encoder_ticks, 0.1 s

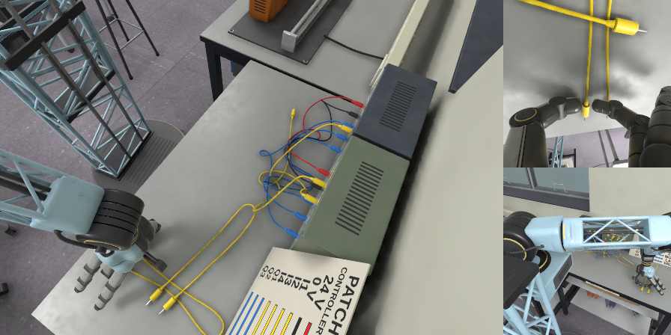R joints 72 87 44 90 -88 57 119, 508 -459 14, -20 -9 -97, -23 -96 14, 15, tips 0 -20 158, 30 124 158, 0 18 160, -30 124 158. Torso joints 854. Camera 811 -469 712, -15 44 -89, 93 37 3
2871,3033,2547,3068,1052,2692,3406,15,0,-20,158,30,124,158,0,18,160,-30,124,158,854

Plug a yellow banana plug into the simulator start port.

2869,3035,2543,3065,1050,2688,3407,16,0,-21,158,30,126,156,0,19,160,-30,125,157,853
